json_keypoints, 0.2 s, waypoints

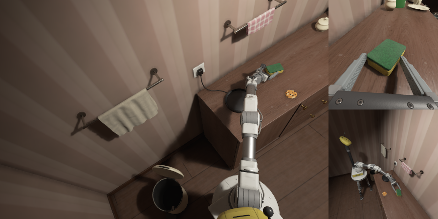R 557 -690 827, 18 -90 -39, -98 -19 -1, 80. Camera -9 171 1973, 55 -8 -83, -48 -85 -23
{"arm": {"points": [535.7, -581.9, 873.9, 606.4, -680.4, 827.0, 508.3, -699.8, 826.5]}}

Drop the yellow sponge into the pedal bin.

{"arm": {"points": [538.2, -595.6, 872.0, 609.7, -693.9, 825.7, 511.7, -714.2, 825.6]}}
